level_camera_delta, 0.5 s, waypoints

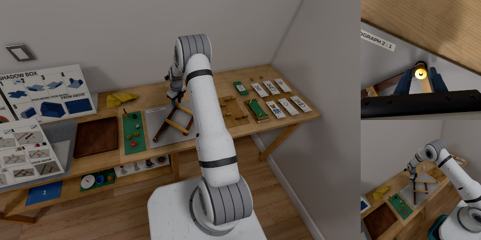R -23 747 696, -1 100 0, 71 0 70, 38. Base. Head -14 53. Camera 803, 0 80 60, 100 0 0

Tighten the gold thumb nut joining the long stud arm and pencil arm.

R500500499501500500488
